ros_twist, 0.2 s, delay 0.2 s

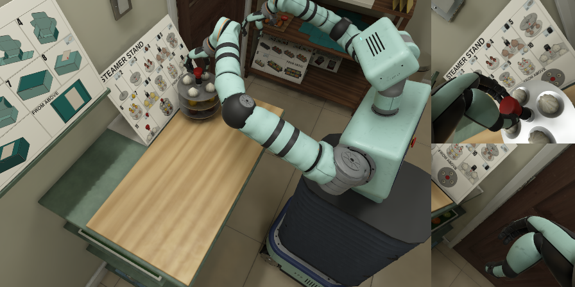R 644 -229 1026, 0 0 -100, 99 13 0, 43, tips 13 12 104, 20 67 105, 5 68 106. L 663 103 1058, 0 0 -100, -92 -39 0, 27, tips 14 -20 104, 20 -59 105, 5 -59 104. Base. Camera 125 767 1795, 33 -49 -81, -81 -58 1

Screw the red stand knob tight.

right_twist: {linear: {x: 0.001, y: 0.002, z: 0.000}, angular: {x: 0.00, y: 0.00, z: 0.00}}
right_gripper: {position: 0.043}
right_thumb: {thumb_x: 0.000, thumb_y: 0.000, thumb_z: 0.000}
right_index: {index_x: 0.000, index_y: 0.000, index_z: 0.000}
right_middle: {middle_x: 0.000, middle_y: 0.000, middle_z: 0.000}
left_twist: {linear: {x: -0.002, y: 0.001, z: 0.001}, angular: {x: 0.01, y: 0.00, z: -1.88}}
left_gripper: {position: 0.012}
left_thumb: {thumb_x: 0.000, thumb_y: 0.000, thumb_z: 0.000}
left_index: {index_x: 0.000, index_y: 0.000, index_z: 0.000}
left_middle: {middle_x: 0.000, middle_y: 0.000, middle_z: 0.000}
cmd_vel: {linear: {x: 0.000, y: 0.000}, angular: {z: 0.00}}
